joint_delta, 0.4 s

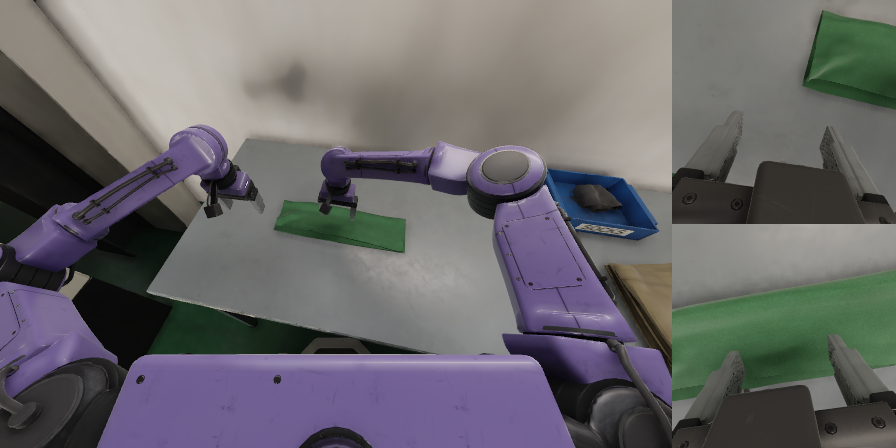R joints 98 7 61 72 -50 -79 93, 542 -6 859, 0 0 -100, -19 -98 0, 86. L joints 72 62 112 115 -63 -114 80, 488 247 971, 14 -2 -99, -14 -99 0, 80. Torso joints 750. Base. Head 0 57. Camera 120 0 1452, 54 0 -84, 0 -100 0

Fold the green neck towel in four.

R461478479463476540478500 L500500500500500500500501 B500500500
